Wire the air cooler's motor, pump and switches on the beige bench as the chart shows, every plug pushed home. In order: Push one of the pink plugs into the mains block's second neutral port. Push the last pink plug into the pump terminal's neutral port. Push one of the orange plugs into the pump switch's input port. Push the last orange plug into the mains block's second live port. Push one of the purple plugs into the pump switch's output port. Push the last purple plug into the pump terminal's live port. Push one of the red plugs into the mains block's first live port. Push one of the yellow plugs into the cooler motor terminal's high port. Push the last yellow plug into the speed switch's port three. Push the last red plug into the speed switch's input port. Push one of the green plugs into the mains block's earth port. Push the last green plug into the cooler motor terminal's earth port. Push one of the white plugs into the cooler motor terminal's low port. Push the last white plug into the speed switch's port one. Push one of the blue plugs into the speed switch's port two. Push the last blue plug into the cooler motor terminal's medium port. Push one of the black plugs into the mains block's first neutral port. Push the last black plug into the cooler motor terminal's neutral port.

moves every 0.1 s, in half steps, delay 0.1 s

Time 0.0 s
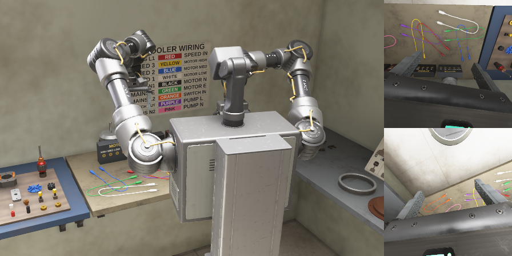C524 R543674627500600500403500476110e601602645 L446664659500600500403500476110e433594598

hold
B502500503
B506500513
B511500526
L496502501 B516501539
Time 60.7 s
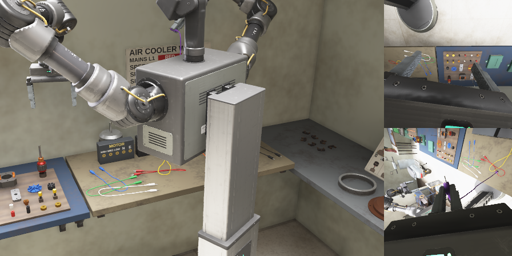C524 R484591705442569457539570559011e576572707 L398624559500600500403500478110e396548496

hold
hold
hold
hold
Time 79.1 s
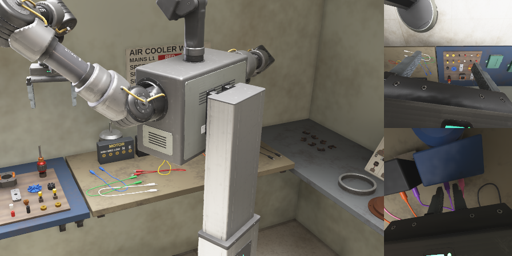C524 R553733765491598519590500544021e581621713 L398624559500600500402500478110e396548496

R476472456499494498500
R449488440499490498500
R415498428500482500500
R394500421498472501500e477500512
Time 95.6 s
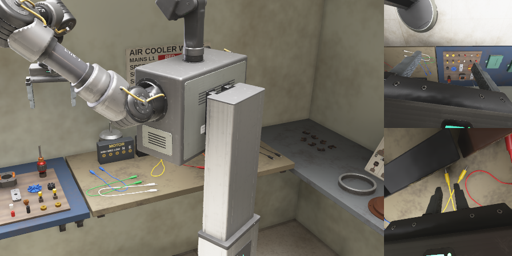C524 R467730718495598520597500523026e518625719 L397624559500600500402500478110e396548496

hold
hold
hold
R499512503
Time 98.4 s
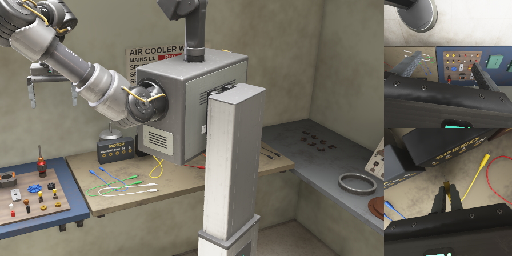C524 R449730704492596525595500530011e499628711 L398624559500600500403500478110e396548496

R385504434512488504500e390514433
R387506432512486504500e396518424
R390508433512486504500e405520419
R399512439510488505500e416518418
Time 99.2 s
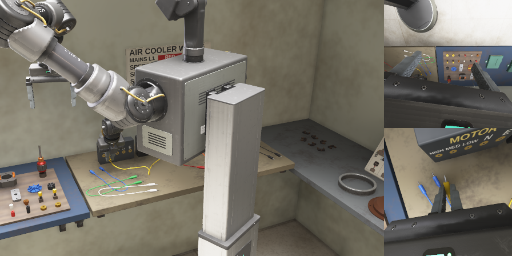C524 R412733682483591537590499544011e467635684 L397624559500600500403500478110e396548496

hold
hold
R500500500
hold
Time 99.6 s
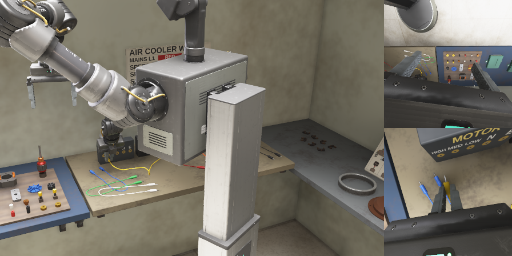C524 R412733682482591536590500544011e467635684 L398624559500600500402500478110e396548496

R498502501497500499500
R499504506493500497500
R497508514487500494500
R493512522480500491500
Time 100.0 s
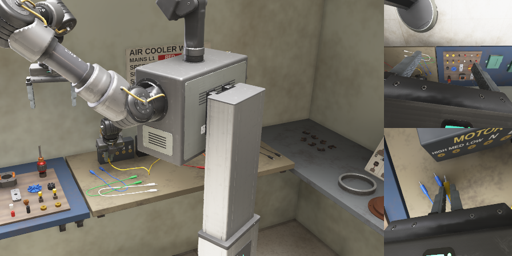C524 R412734683484593532590500544011e468635684 L398624559500600500403500478110e396548496

R487514528479500490500
R484512530480500491500
R483508525487500494500
R488502522
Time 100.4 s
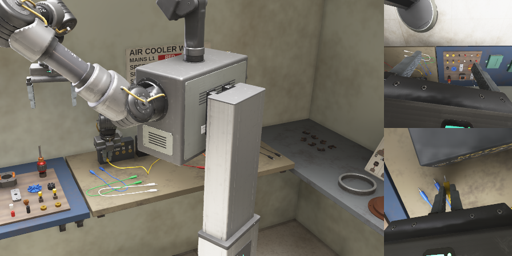C524 R409737689491598519590500544011e467636682 L398624559500600500403500478110e396548496

R492500517
R495500518
R495500518
R493500519
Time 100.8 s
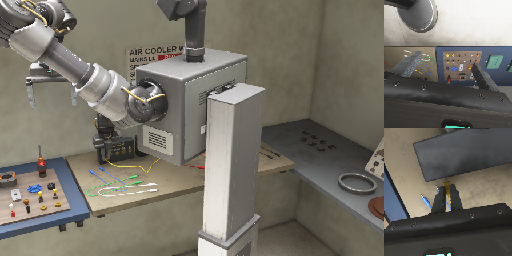C524 R407737692491598519590500544011e466637680 L398624559500600500403500478110e396548496

R491498520
R490498521
R490498521
R487498525
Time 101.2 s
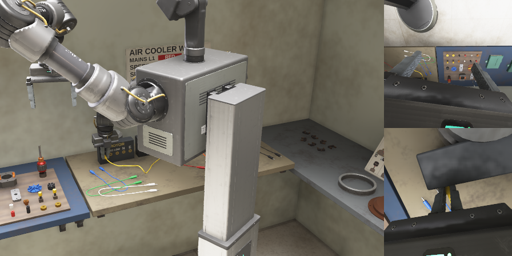C524 R406737695492598518590500544011e464638677 L398624558500600500403500478110e396548496

R487498525
R490498521
R493498514
R498498504
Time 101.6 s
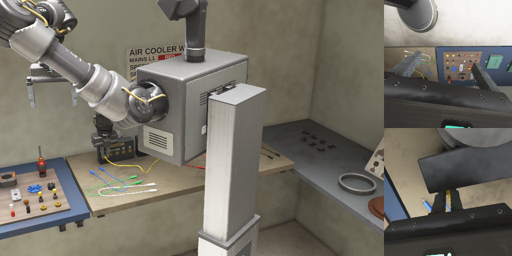C524 R406737695492598517590499544011e463638676 L398624558500600500403500478110e396548496

R499498498
hold
hold
hold
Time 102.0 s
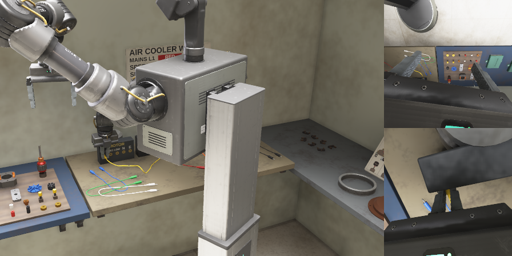C524 R406737695491598519590500544011e464638678 L398624559500600500402500478110e396548496

hold
R499496498500500500514
R499496498500500500510
hold
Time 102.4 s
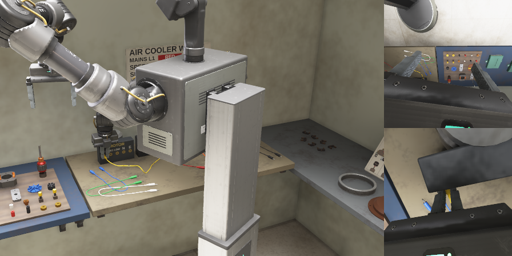C524 R405737695491598519590500544025e464637678 L398624559500600500402500478110e396548496

R502500499
R503500501
R503490498
R504478495
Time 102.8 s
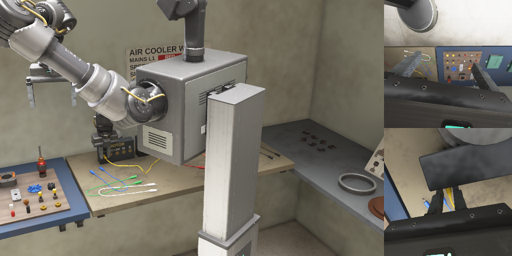C524 R406736695491598519590500544021e465637679 L398624559500600500403500478110e396548496

R510468489
R522464486500500500505
R547474496501506502500
R575490513500516504500
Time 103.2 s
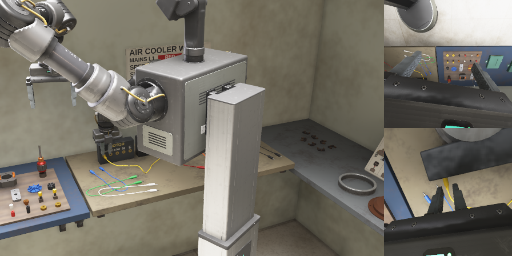C524 R411729693491598520590500543026e469631687 L397624559500600500403500478110e396548496

R604498535502532506500
R627498553504548507500e598496584
R635498558505558508500e601496575
R638500558507564507500
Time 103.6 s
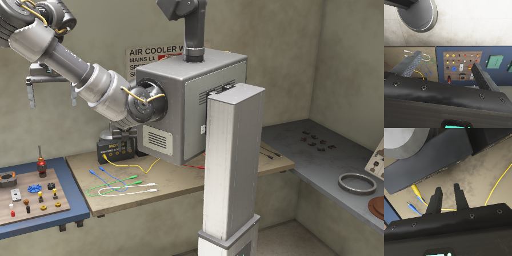C524 R435729703492596525599505513026e488631705 L398624559500600500402500478110e396548496

R637500557509566506500
R635500558510564505500
R623502554510560505500
R599502546509550503500e555492522
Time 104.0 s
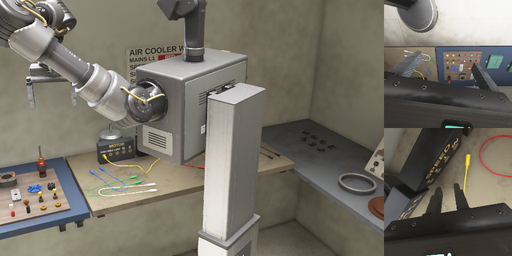C524 R462729715501594533594510469026e508632714 L398624559500600500403500478110e396548496

R566502531506534501500e528484513
R534500516503516501500e508486505
R510500505502506499500
R503500501
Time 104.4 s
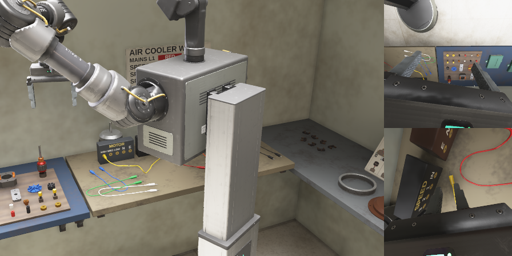C524 R471729719505593536588513454026e512629716 L398624559500600500403500478110e396548496

hold
hold
R503512505
R504526509500502500500
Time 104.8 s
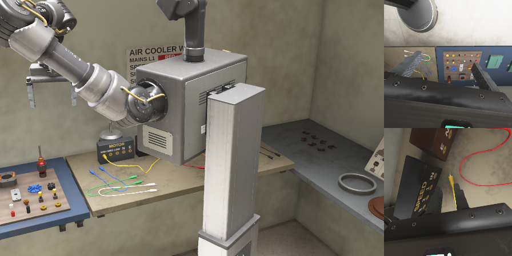C524 R471730720506593536588512454026e512630716 L398624559500600500402500478110e396548496

R506546513
R506560513500502500500
R505562508
R503556505
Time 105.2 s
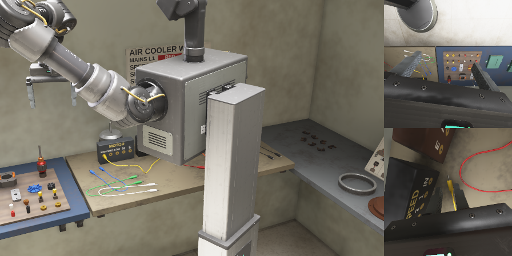C524 R473741722507593536587512453026e512637714 L398624559500600500403500478110e396548496

R500536500
R500518500500500500481
hold
hold
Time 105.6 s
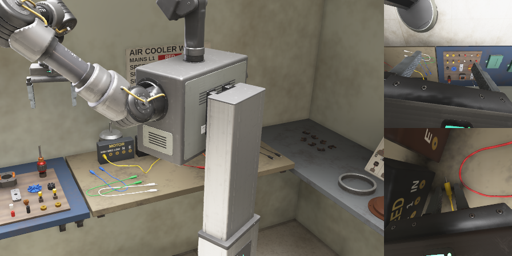C524 R473746722507593536587512453012e511640713 L398624559500600500403500478110e396548496

hold
R500500500
R500492500
R499478498
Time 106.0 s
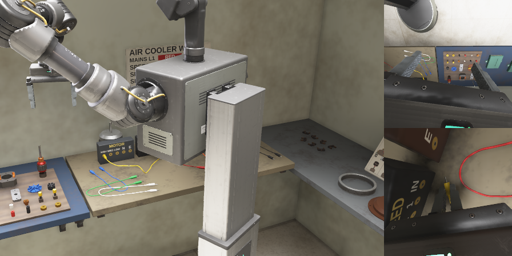C524 R473746722507593536587512453010e511640713 L398624559500600500403500478110e396548496

R495450496500498500504
R490426492500492500500e503450515
R477428479500472496500
R464446463502448492500
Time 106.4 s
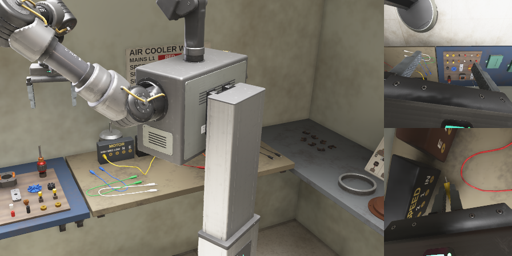C524 R470733720504593536591511461010e512631716 L398624559500600500403500478110e396548496

R450476449504424488500
R440496441506408487500
R443510442507408488500e466498488
R453512449506422491500
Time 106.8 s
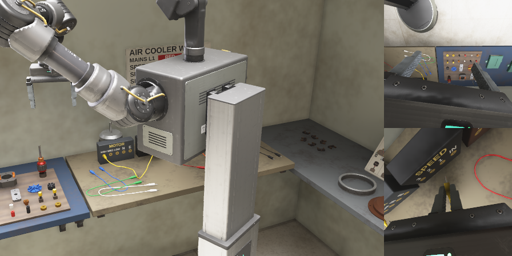C524 R459731709490592538598503519010e505630714 L398624559500600500403500478110e396548496

R468508466504446495500
R484506482503472498500
R493502493500488500500
hold
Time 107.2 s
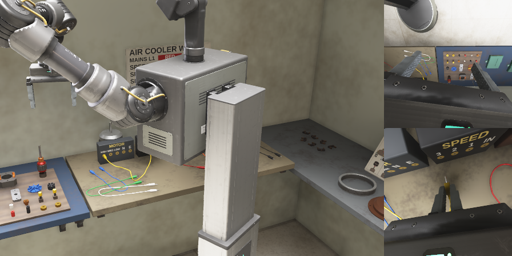C524 R455732704482591537590500544010e503630713 L398624559500600500403500478110e396548496

R500500500
hold
hold
R498502504
R495506510497500499500
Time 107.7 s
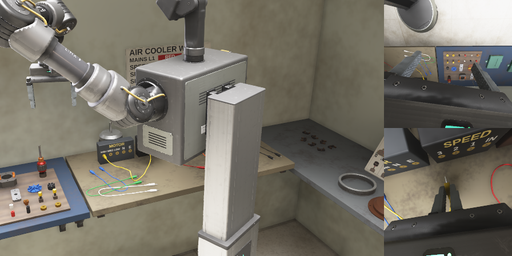C524 R455732704482592536590500544010e503630713 L398624559500600500402500478110e396548496

R490512518493500497500
R489516526493500497500
R488514529493500497500
R490510528
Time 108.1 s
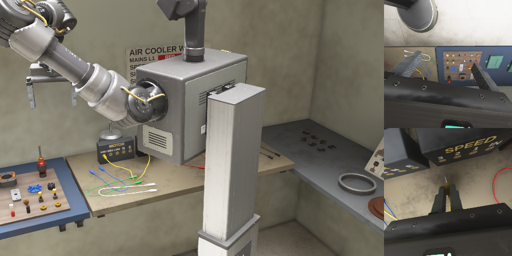C524 R453735708484593533590500544010e504631713 L398624559500600500403500478110e396548496

R489504524497500499500
R489502519
R489498517
R491498515
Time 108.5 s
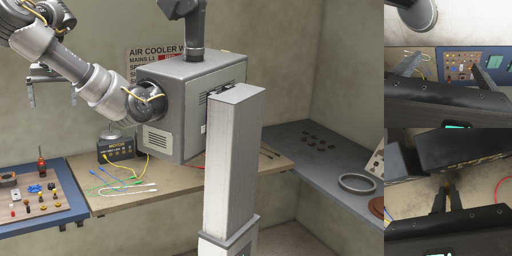C524 R450736713485594531590500544010e504631713 L398624559500600500403500478110e396548496

R494500516
R494502516
R491500520
R491500523
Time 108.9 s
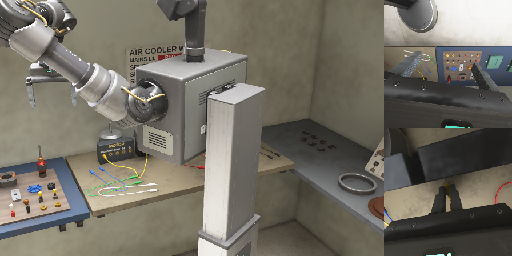C524 R449736715485594530590500544010e503631713 L398624559500600500403500478110e396548496

R489500524
R489500526
hold
hold
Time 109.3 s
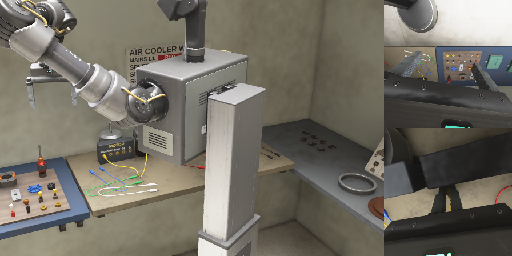C524 R448736717486595529589500545011e503631713 L398624558500600500402500478110e396548496

R497500507
R501500497
R501500494
hold
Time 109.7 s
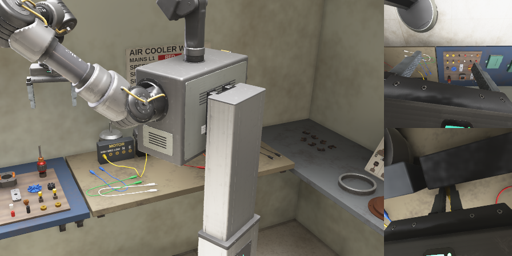C524 R448736717485594531590500544011e503631713 L398624559500600500403500478110e396548496

R501500494
hold
hold
R501500494499500498514
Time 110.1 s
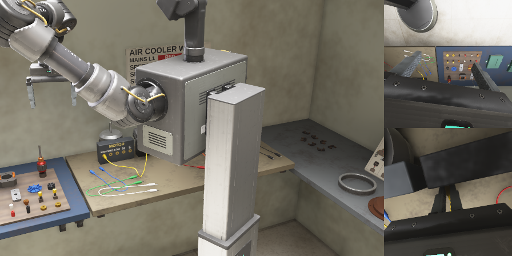C524 R448736717484594531590500544010e503631713 L398624559500600500403500478110e396548496

R501500494499500498510
hold
hold
R502494499
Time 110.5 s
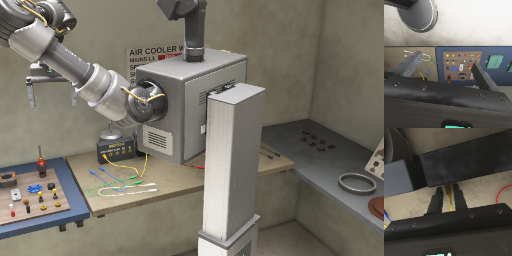C524 R448736716485594531590500544021e503631712 L398624559500600500403500478110e396548496

R503484498
R505472492e504478507
R511466483e505472508
R523472476500504500505e510480508
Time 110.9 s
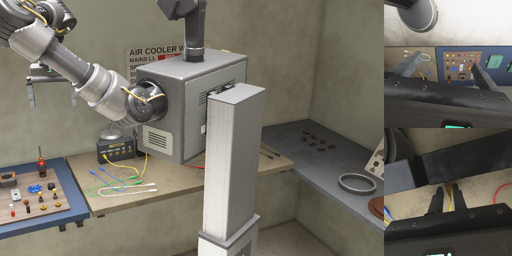C524 R449732715485594531590500544021e504627714 L398624559500600500403500478110e396548496

R539486472497514499500e514490507
R555496471494532499500
R572500475493554497500
R579500475492572498500
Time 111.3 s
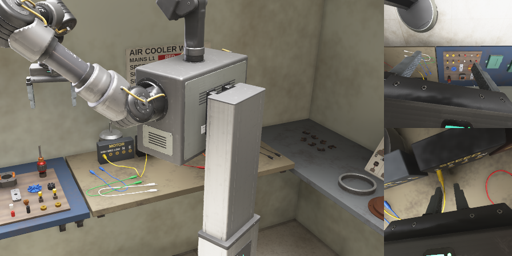C524 R458729710490595531596500529026e507627715 L398624559500600500403500478110e396548496

R582502473490582499500
R584502474488586500500
R585502476488588500500e541506512
R584502474488586503500e546498513
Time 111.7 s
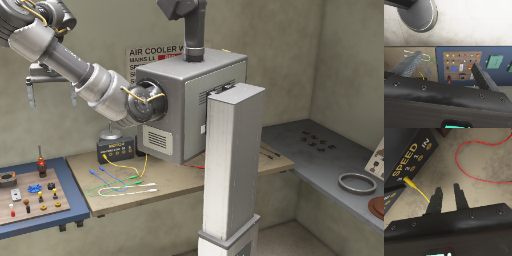C524 R475730705506597524596501472026e514629717 L398624559500600500402500478110e396548496

R582502476489586505500e549488513
R582500473492588505500e565490515
R580498472494586509500e580496513
R581500471494586509500
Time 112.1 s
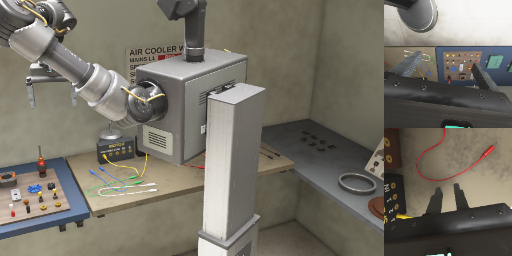C524 R492730700514598511561500421026e527628720 L398624559500600500402500478110e396548496

R582500473495588510500
R577500476497582509500
R565498479499572510500
R550498485500554507500
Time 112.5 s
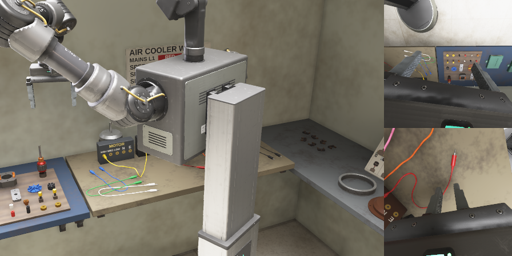C524 R509730695510599501506500400026e548628721 L398624559500600500402500478110e396548496

R531498489498534504500
R513500494499514503500
R503500498500504500500
hold
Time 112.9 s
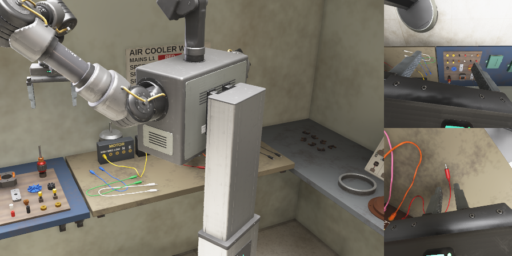C524 R515729693507600499484500401026e554628720 L398624559500600500403500478110e396548496

hold
hold
R506512498500502500500
R512528497
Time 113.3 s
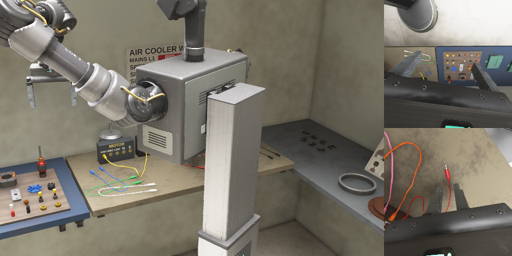C524 R514730693507600499484500401026e554628720 L398624559500600500403500478110e396548496

R517548496500502500500
R517562496500502500500
R511564498
R504556500
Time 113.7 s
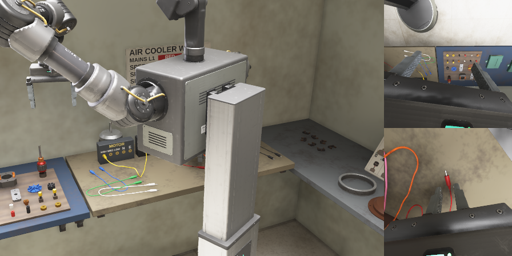C524 R518740692508600499482500402026e554634718 L398624559500600500402500478110e396548496

R499536498
R499518498501502502482
R500506500
hold
